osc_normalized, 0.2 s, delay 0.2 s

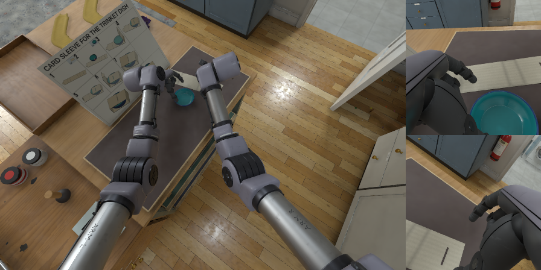R 710 -125 96, 7 16 -98, 86 -52 -2, 47, tips 15 4 124, 24 89 125, 5 44 75, -11 40 66, -27 38 60. L 699 59 56, -13 -41 -90, -98 20 5, 59, tips 15 4 125, 25 -97 126, 5 -44 74, -11 -40 66, -27 -37 60. Base. Camera 216 -5 727, 36 -3 -93, -9 -100 0

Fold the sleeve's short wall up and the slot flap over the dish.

[0.000, 0.000, 0.000, 0.000, 0.000, 0.000, 0.03, 0.000, 0.000, 0.000, 0.000, 0.000, 0.000, 0.000, 0.000, 0.000, 0.000, 0.000, 0.000, 0.000, 0.000, 0.000, -0.063, -0.046, -0.048, 0.001, -0.005, -0.054, -0.49, 0.000, 0.000, 0.000, 0.000, 0.000, 0.000, 0.000, 0.000, 0.000, 0.000, 0.000, 0.000, 0.000, 0.000, 0.000, 0.000, 0.000, 0.000]
